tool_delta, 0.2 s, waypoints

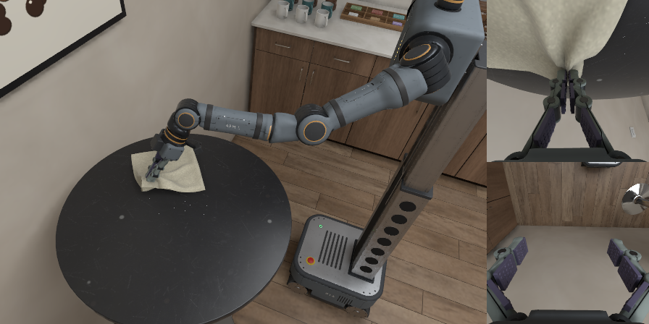R 372 490 1387, 0 100 0, -38 0 -93, 106. L -224 772 663, -49 85 -20, 37 0 -93, 2. Camera 1908, 4 73 69, 100 -5 0

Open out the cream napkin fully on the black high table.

R499500500500500500500 L499500498500500500498
